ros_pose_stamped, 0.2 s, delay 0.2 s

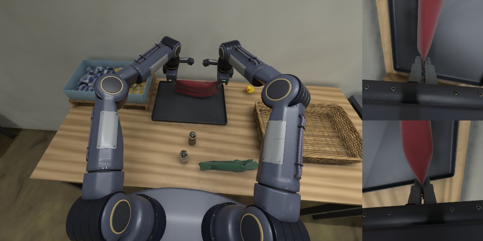R 702 -138 124, 19 -1 -98, 98 0 19, 4. L 704 102 124, 19 -1 -98, -98 0 -19, 4. Base. Head 5 55. Camera 48 6 712, 57 5 -82, 9 -100 0
right_pose: {position: {x: 0.7017, y: -0.1376, z: 0.1238}, orientation: {x: 0.704, y: 0.704, z: 0.066, w: 0.070}}
right_gripper: {position: 0.0037}
left_pose: {position: {x: 0.7039, y: 0.1018, z: 0.1243}, orientation: {x: -0.704, y: 0.704, z: -0.070, w: 0.066}}
left_gripper: {position: 0.0040}
base: {forward: 0.0000, left: 0.0000, turn_left: 0.000}
head: {pan: 0.086, tilt: 0.959}

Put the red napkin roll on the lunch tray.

right_pose: {position: {x: 0.6860, y: -0.1371, z: 0.0969}, orientation: {x: 0.704, y: 0.705, z: 0.054, w: 0.059}}
right_gripper: {position: 0.0042}
left_pose: {position: {x: 0.6878, y: 0.1030, z: 0.0969}, orientation: {x: -0.705, y: 0.704, z: -0.060, w: 0.053}}
left_gripper: {position: 0.0043}
base: {forward: 0.0000, left: -0.0001, turn_left: 0.000}
head: {pan: 0.087, tilt: 0.960}
